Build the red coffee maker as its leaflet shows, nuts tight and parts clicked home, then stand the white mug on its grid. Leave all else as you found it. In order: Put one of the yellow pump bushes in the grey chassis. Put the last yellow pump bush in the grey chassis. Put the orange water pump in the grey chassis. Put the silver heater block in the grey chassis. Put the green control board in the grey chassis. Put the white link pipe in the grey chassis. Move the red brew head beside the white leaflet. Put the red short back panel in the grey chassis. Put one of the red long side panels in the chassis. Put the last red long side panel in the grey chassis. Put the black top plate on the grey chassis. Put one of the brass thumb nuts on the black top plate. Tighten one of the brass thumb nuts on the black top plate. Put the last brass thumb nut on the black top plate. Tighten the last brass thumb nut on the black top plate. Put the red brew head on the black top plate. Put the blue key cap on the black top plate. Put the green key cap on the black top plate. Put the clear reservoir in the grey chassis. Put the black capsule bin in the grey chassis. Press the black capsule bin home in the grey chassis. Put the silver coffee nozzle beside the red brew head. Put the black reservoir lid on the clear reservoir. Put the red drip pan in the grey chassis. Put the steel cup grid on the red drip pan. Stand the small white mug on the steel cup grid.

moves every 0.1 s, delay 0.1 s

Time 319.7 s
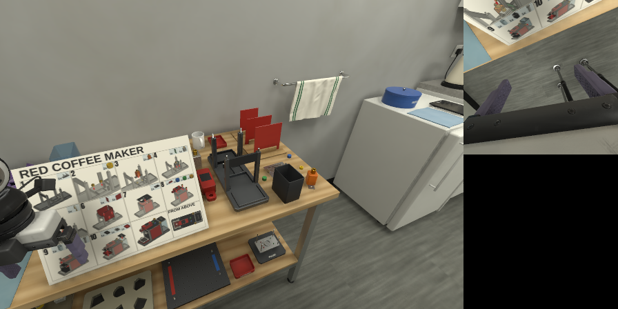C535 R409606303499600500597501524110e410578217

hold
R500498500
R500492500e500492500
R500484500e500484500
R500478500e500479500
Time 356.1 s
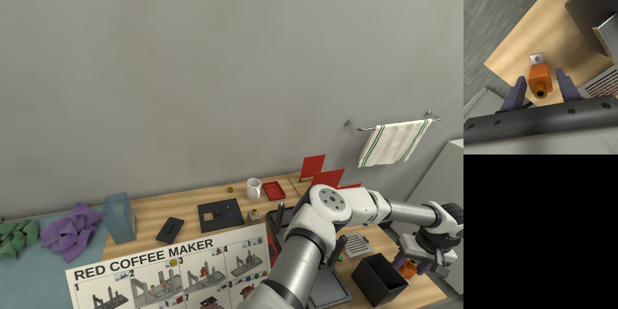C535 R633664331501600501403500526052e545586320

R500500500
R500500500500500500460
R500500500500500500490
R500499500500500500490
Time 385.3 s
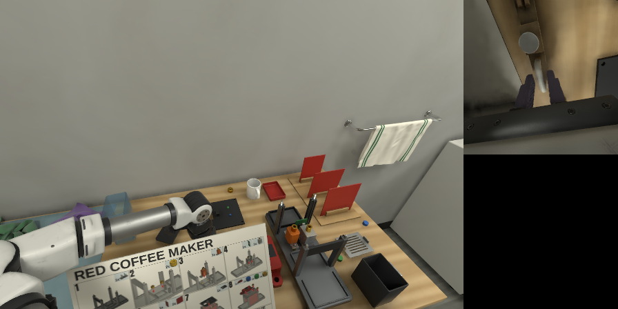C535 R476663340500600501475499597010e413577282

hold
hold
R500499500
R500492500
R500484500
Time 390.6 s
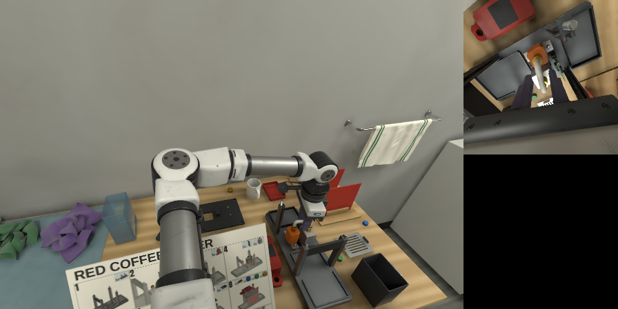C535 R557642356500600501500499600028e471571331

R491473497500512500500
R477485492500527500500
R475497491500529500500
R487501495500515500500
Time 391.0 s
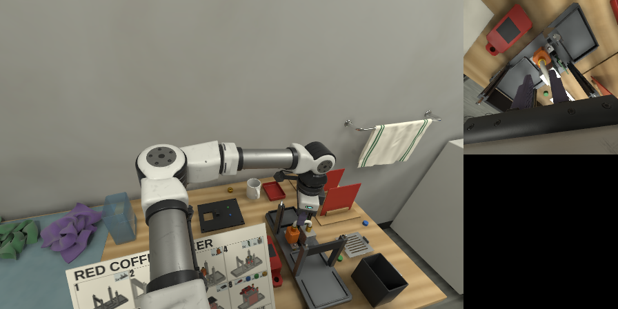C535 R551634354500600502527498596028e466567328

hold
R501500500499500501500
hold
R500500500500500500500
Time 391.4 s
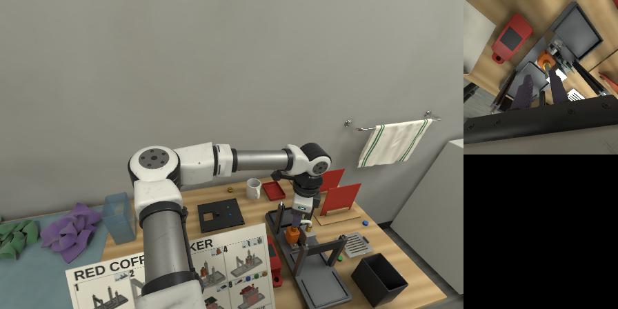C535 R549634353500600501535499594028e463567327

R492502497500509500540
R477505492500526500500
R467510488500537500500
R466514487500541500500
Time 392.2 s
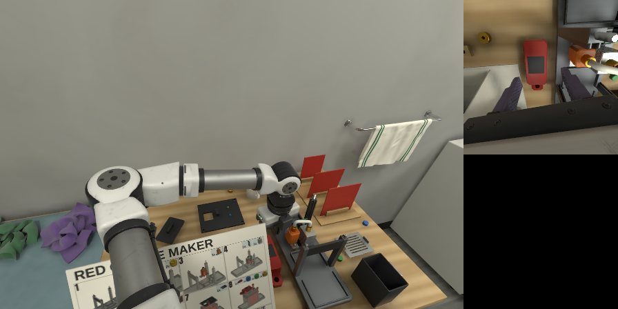C535 R531645346500600501594499535068e446574319

R496523498500511501500
hold
R500502500
R500500500500500500500
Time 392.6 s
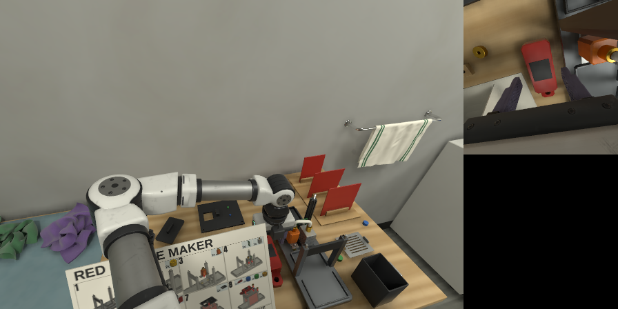C535 R529653345500600501598500520068e444578319

hold
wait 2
Re501489500
Re502484500
hold
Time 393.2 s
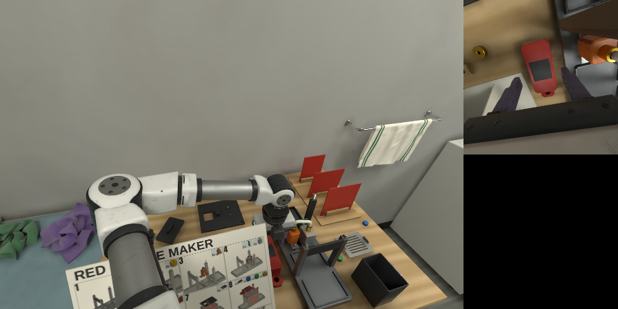C535 R529653345500600501598500520068e444577319

R500500500
hold
hold
hold
Re501494500
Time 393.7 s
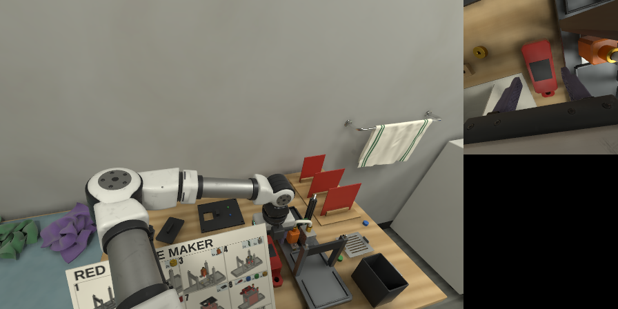C535 R529653346500600501598500520068e445574319

Re504484500
hold
hold
hold
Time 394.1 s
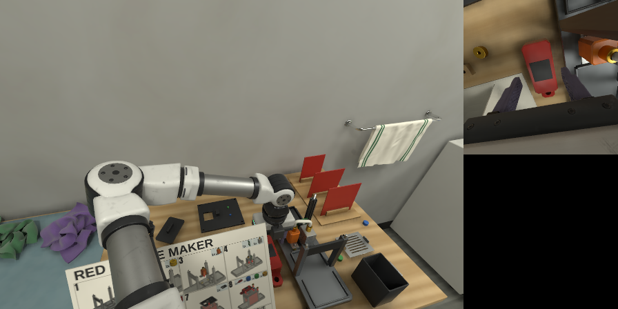C535 R529653346500600501598500520068e446570319

R500512500
R500523500
R500525500
R500522500
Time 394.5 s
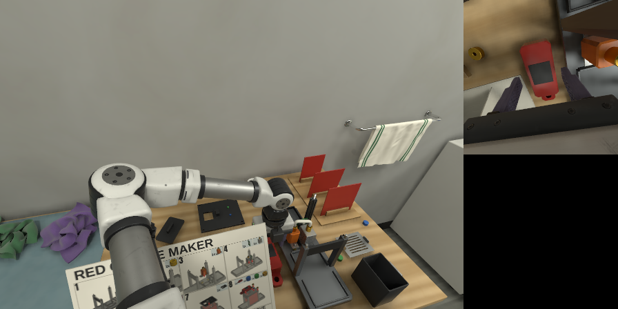C535 R529659346500600501598500520068e447574320

R500518500
R500515500
R500508501
hold
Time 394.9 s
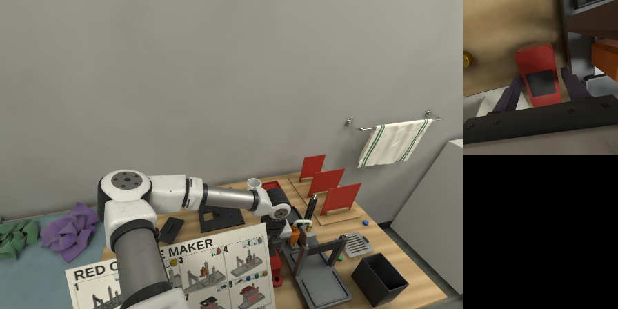C535 R529666346500600501598500520068e447578321

R500500500
hold
R500500500500500500460
R500500500500500500460
R500500500500500500460
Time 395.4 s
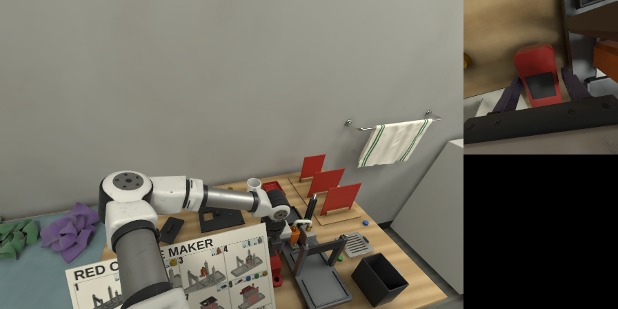C535 R529667346500600501598500520067e447578321

R500500500500500500460
R500500500500500500490
R500500500500500500490
R500499500500500500490
R500495500
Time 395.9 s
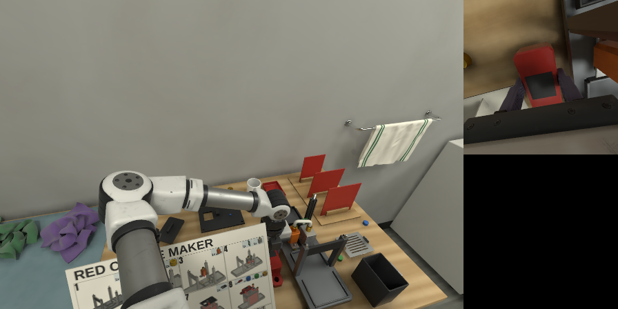C535 R529667346500600501598500520054e447578321

R500490500
R500487500
R500486500
R500491500
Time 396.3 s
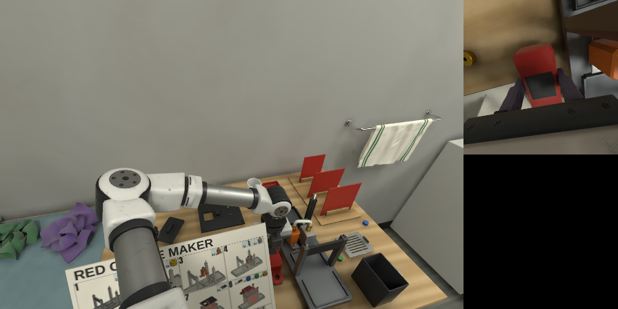C535 R529662346500600501598500520054e447575320

R500497500
hold
hold
R499483501500497500500
R496468505500493500500
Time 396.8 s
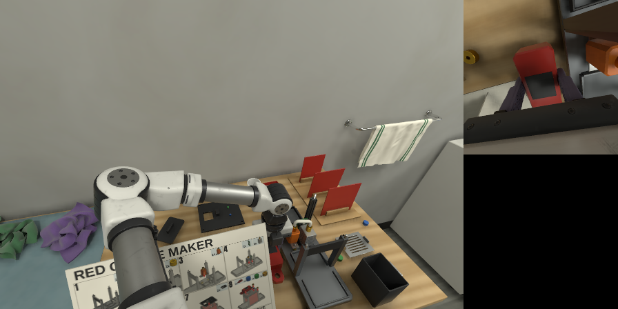C535 R529661346500600501598500521054e447574320

R487473516500487500500
R480490525500484500500
R480507525500485500500
R485517519500488500500
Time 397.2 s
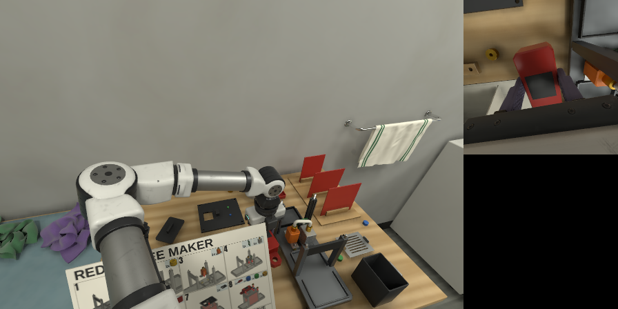C535 R522653354500600501591500541054e443570317

R491519511500491500500
R496517505501495500500
R499510501501498500500
R500503500500499500500
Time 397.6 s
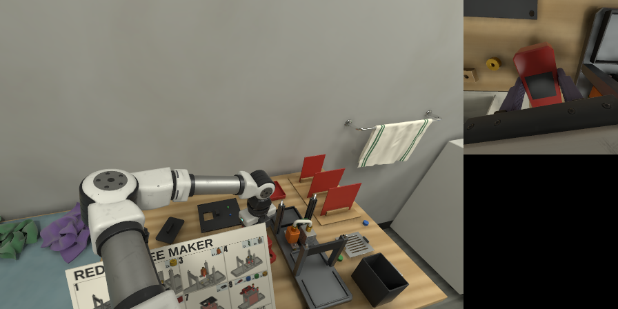C535 R519660357500600501587500549054e443574317

hold
hold
R500507500
R501515500500501500500
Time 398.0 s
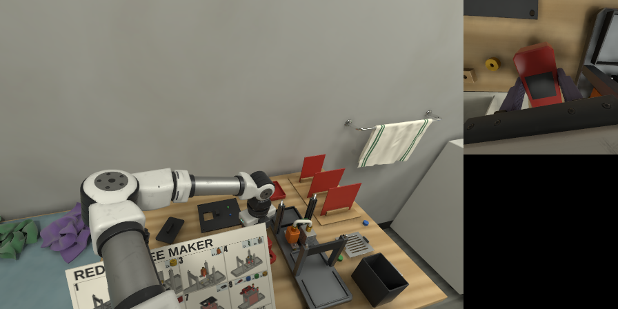C535 R519661358500600501587500550054e443575318

R501515500
R500509500
R499505500
R500503500
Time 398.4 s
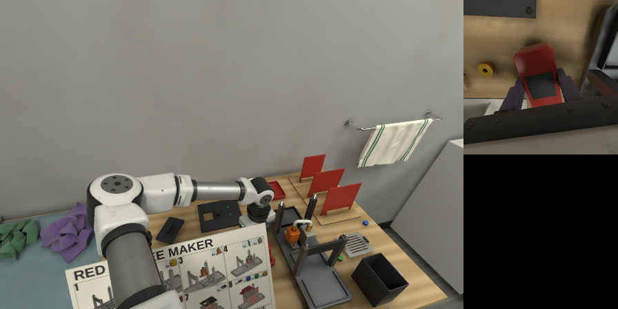C535 R520666357500600501587500549054e444577318

hold
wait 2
R500501500500500500514
hold
hold
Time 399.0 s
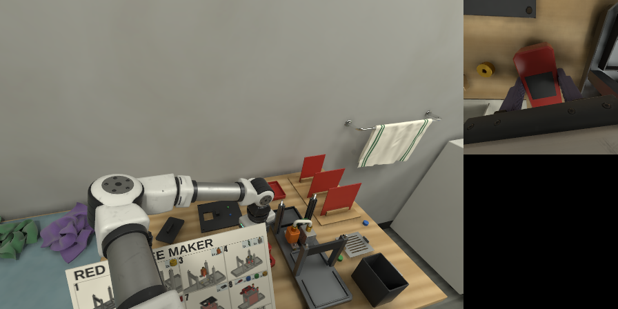C535 R520667358500600501587500549054e444578319

hold
R500497500
R500486500
R499473500
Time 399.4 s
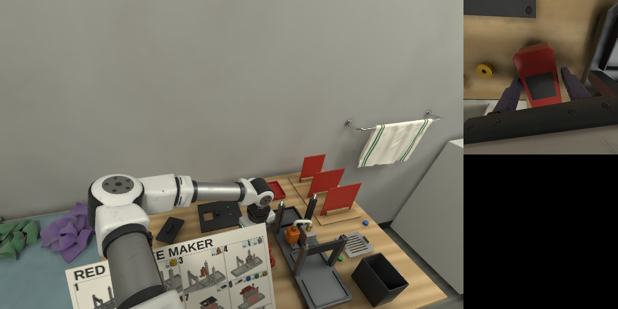C535 R520666358500600501587500549068e444578318

R499462501
R500455500
R501452500
R500451500
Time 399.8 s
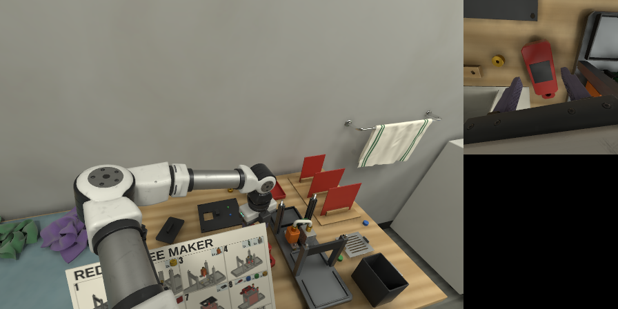C535 R519649357500600501587500549068e442566315

R500450501
R500451501
R500456500
R500464500
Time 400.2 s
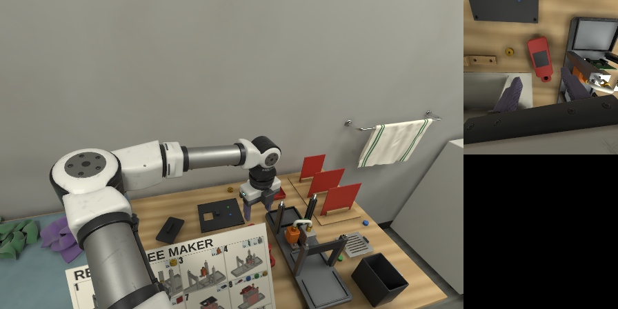C535 R520630358500600501587500549068e442559313

R500479500
R500493500
hold
hold
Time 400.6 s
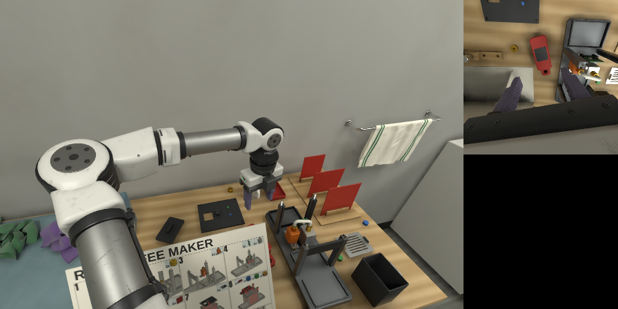C535 R519619357500600501587500549068e442554311

B500499500
B500496500
B500491500
B500486500
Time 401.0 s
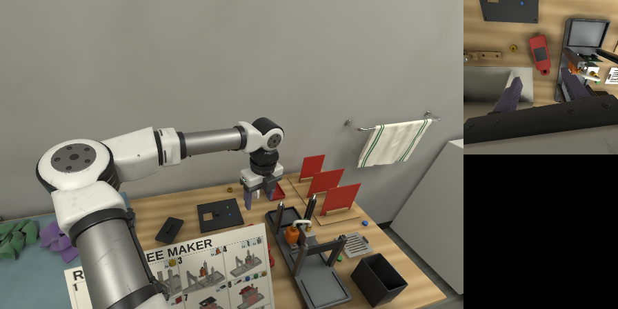C535 R520619358500600501587500549068e442554311

B500482500
B500478500
B500474500
B500470500
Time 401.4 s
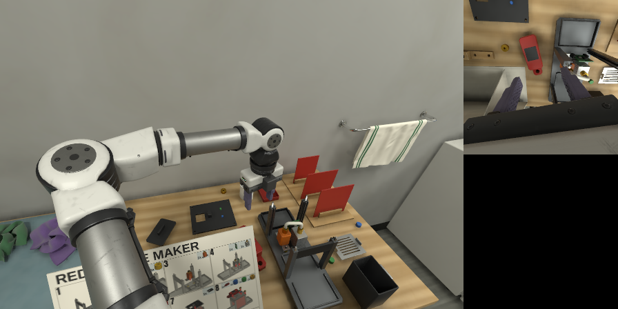C535 R520619357500600501587500549068e442554311

B500467500
B501464500
B501461500
B500459499
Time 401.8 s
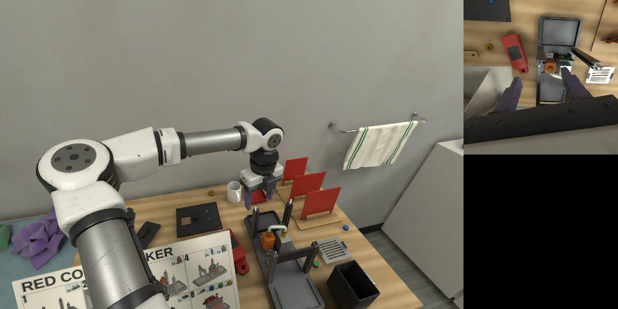C535 R520619358500600501587500549068e440554310

B500458499
B500457500
B500457500
B500457500
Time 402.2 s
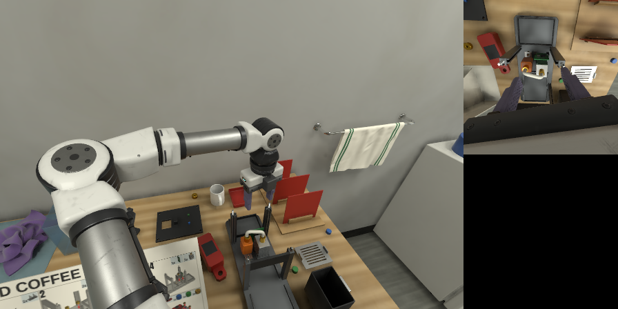C535 R520620357500600501587500549068e442554311

B501457500
B501458500
B500459500
B500461500
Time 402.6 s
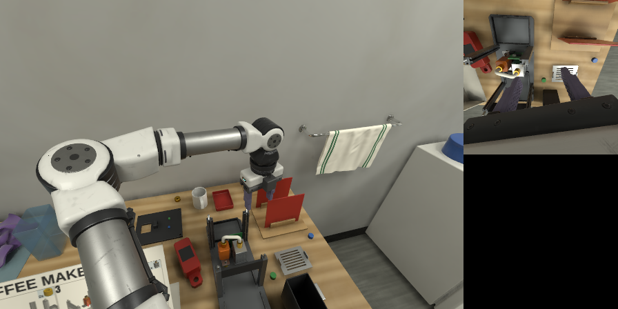C535 R520620357500600501587500549068e442554311

B500464500
B500467499
B500470499
B500474500
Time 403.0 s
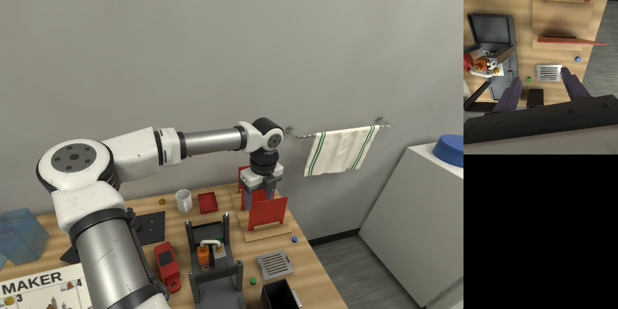C535 R520620357500600501587500549068e440554310

B500478500
B500481500
B500486500
B500491500
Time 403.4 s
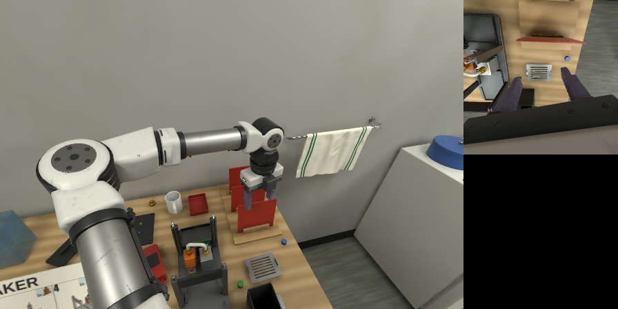C535 R519620357500600501587500549068e441554311

B500495500
hold
hold
R500499502500499500460
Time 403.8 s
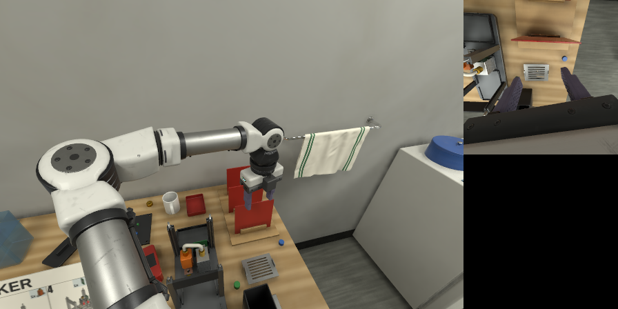C535 R519620357500600501587500549068e442554311

R497491513500492500500e501509505
R494485527500483500500e505510508
R490489543500474500500e512505511
R488497554500468500500
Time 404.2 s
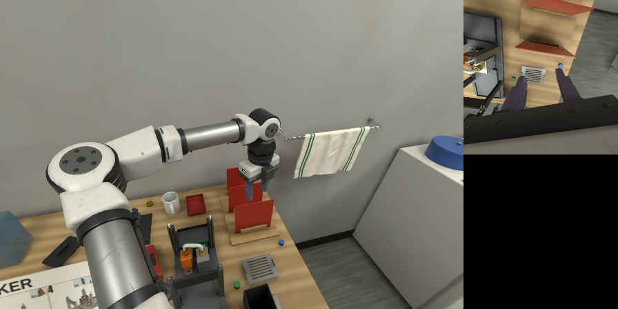C535 R518615366500600501577500564043e443556313

R487503559500464500500
R487505560501463500500
R487506561501464501500
R487507560501464501500
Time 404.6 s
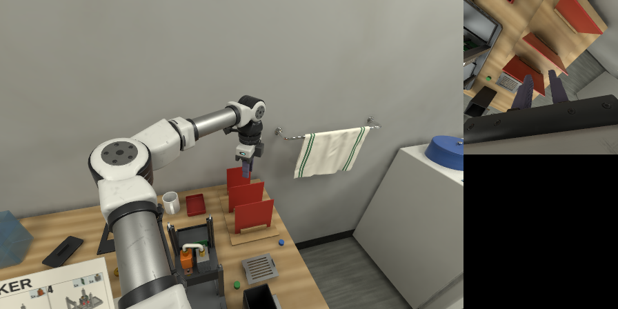C535 R512616391500600500534500594028e453559320

R488510556501466500500
R488512550502469500500
R491517538502476501500
R495519525501484501500
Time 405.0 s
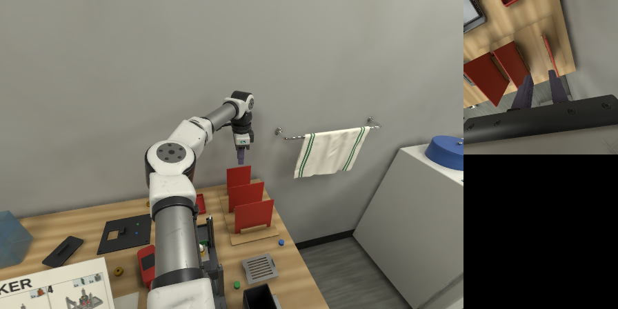C535 R507621413500600500486500599028e469565329

R498513512501492501500
R499504504
R499500500501500500500
R500500500
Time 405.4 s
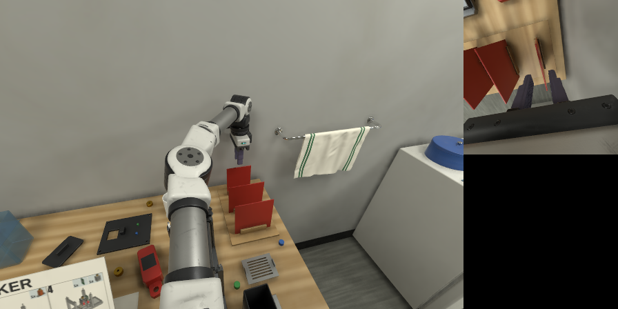C535 R506625418499600501476499597028e476570332

R501503500
R502513500
R502523499
R502527499
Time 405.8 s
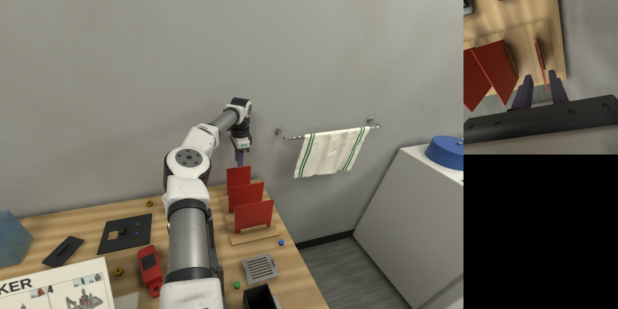C535 R506629418499600501476499597028e476571332

R501525499
R500520499
R499515500
R500509500500500499500
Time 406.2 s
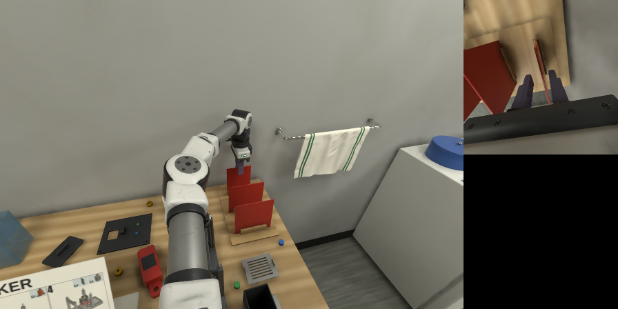C535 R506639417499600501476499597028e475576332

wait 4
R500500500500500500472
hold
hold
hold
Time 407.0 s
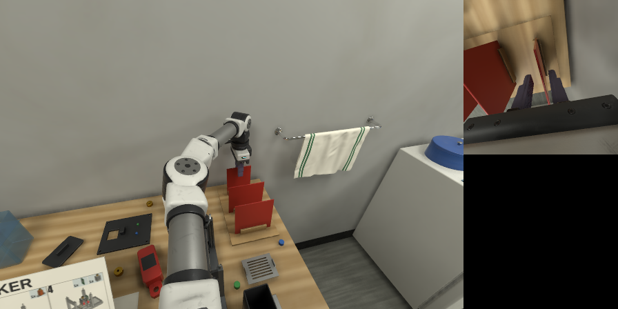C535 R507640417500600501476499597028e474577332

hold
hold
R500499500
R500492500
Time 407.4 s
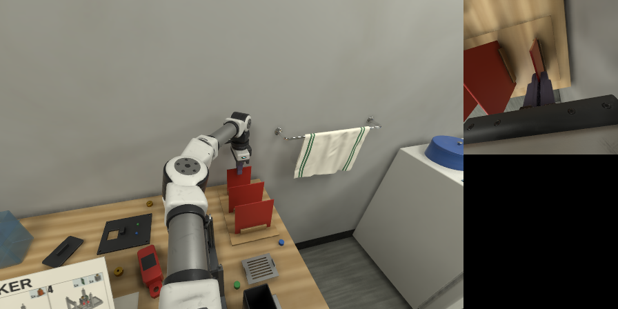C535 R507640417500600501476499597002e474577332

R500484500
R500477500
R500476500
R500484500
